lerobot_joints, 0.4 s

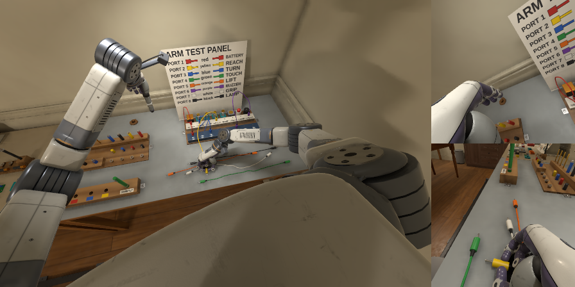R joints 35 41 -73 76 110 -48 -49, 402 -130 -2, -45 23 -86, 46 89 0, 1, tips 18 34 107, 19 56 108, 7 43 66, -10 40 58, -21 40 53. L joints 64 7 -53 88 25 -99 53, 625 -13 356, 0 0 -100, -100 0 0, 96, tips 15 12 123, 21 -106 124, 4 -106 125, -13 -107 122, -28 -104 102. Torso joints 843. Base. Camera 112 -32 741, 48 -25 -84, -46 -89 0
{"right_j1.pos": 34.9, "right_j2.pos": 40.5, "right_j3.pos": -73.0, "right_j4.pos": 75.5, "right_j5.pos": 110.0, "right_j6.pos": -48.1, "right_j7.pos": -48.7, "right_grip.pos": 1, "right_thumb_x.pos": 18.0, "right_thumb_y.pos": 33.7, "right_thumb_z.pos": 106.7, "right_index_x.pos": 18.5, "right_index_y.pos": 55.9, "right_index_z.pos": 108.0, "right_middle_x.pos": 6.6, "right_middle_y.pos": 43.3, "right_middle_z.pos": 66.0, "right_ring_x.pos": -9.6, "right_ring_y.pos": 40.1, "right_ring_z.pos": 58.3, "right_little_x.pos": -21.2, "right_little_y.pos": 40.2, "right_little_z.pos": 53.2, "left_j1.pos": 63.7, "left_j2.pos": 6.9, "left_j3.pos": -52.6, "left_j4.pos": 88.0, "left_j5.pos": 25.3, "left_j6.pos": -99.0, "left_j7.pos": 52.6, "left_grip.pos": 100, "left_thumb_x.pos": 15.1, "left_thumb_y.pos": 12.0, "left_thumb_z.pos": 123.1, "left_index_x.pos": 21.1, "left_index_y.pos": -105.6, "left_index_z.pos": 124.2, "left_middle_x.pos": 4.0, "left_middle_y.pos": -106.2, "left_middle_z.pos": 125.3, "left_ring_x.pos": -12.5, "left_ring_y.pos": -106.9, "left_ring_z.pos": 121.5, "left_little_x.pos": -28.1, "left_little_y.pos": -104.4, "left_little_z.pos": 102.2, "t1.pos": 843.2, "forward.pos": 0.0, "left.pos": 0.0, "turn_left.pos": 0.0}

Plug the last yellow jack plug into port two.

{"right_j1.pos": 35.2, "right_j2.pos": 41.3, "right_j3.pos": -73.0, "right_j4.pos": 76.9, "right_j5.pos": 109.8, "right_j6.pos": -48.2, "right_j7.pos": -47.7, "right_grip.pos": 0, "right_thumb_x.pos": 18.0, "right_thumb_y.pos": 40.0, "right_thumb_z.pos": 103.6, "right_index_x.pos": 19.5, "right_index_y.pos": 49.2, "right_index_z.pos": 104.7, "right_middle_x.pos": 6.6, "right_middle_y.pos": 44.3, "right_middle_z.pos": 63.5, "right_ring_x.pos": -10.6, "right_ring_y.pos": 41.9, "right_ring_z.pos": 56.5, "right_little_x.pos": -21.4, "right_little_y.pos": 41.8, "right_little_z.pos": 51.1, "left_j1.pos": 63.7, "left_j2.pos": 6.9, "left_j3.pos": -52.7, "left_j4.pos": 88.0, "left_j5.pos": 25.3, "left_j6.pos": -99.1, "left_j7.pos": 52.6, "left_grip.pos": 100, "left_thumb_x.pos": 15.0, "left_thumb_y.pos": 12.0, "left_thumb_z.pos": 123.1, "left_index_x.pos": 21.1, "left_index_y.pos": -105.6, "left_index_z.pos": 124.2, "left_middle_x.pos": 4.0, "left_middle_y.pos": -106.2, "left_middle_z.pos": 125.3, "left_ring_x.pos": -12.6, "left_ring_y.pos": -106.9, "left_ring_z.pos": 121.5, "left_little_x.pos": -28.1, "left_little_y.pos": -104.4, "left_little_z.pos": 102.2, "t1.pos": 843.1, "forward.pos": 0.0, "left.pos": 0.1, "turn_left.pos": 0.0}
